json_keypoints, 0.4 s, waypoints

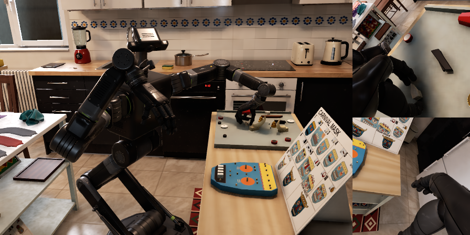R 380 -350 291, 0 0 -100, 100 0 0, 96, tips 15 -12 123, 21 106 124, 4 106 125, -13 107 122, -28 104 102. L 349 463 27, 0 0 -100, 100 8 0, 39, tips 15 -19 125, 24 -74 125, 6 -73 125, -10 -40 66, -22 -40 59. Base. Camera 953 -1075 651, -54 77 -34, 83 56 -3
{"right": {"points": [379.8, -350.6, 410.7, 322.3, -350.3, 290.4, 438.3, -350.6, 290.9], "thumb": [14.9, -12.0, 123.1], "index": [21.1, 105.6, 124.2], "middle": [3.9, 106.2, 125.3], "ring": [-12.5, 106.7, 121.6], "little": [-28.2, 104.4, 102.2]}, "left": {"points": [348.8, 462.3, 147.0, 378.2, 464.9, 27.0, 319.2, 460.2, 27.0], "thumb": [14.9, -19.4, 124.5], "index": [23.9, -73.9, 125.2], "middle": [6.0, -73.3, 125.4], "ring": [-9.8, -40.4, 66.4], "little": [-21.6, -39.6, 59.5]}, "base": [0.0, 0.0, 0.000]}

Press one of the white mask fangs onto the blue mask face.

{"right": {"points": [380.0, -350.4, 410.5, 322.5, -350.2, 290.3, 438.5, -350.5, 290.8]}, "left": {"points": [348.2, 462.0, 146.1, 372.7, 464.1, 26.1, 323.8, 460.7, 26.1], "thumb": [14.9, -25.4, 124.5], "index": [23.9, -69.7, 125.2], "middle": [6.0, -68.0, 125.4], "ring": [-9.9, -39.7, 65.9], "little": [-21.4, -39.7, 59.5]}}
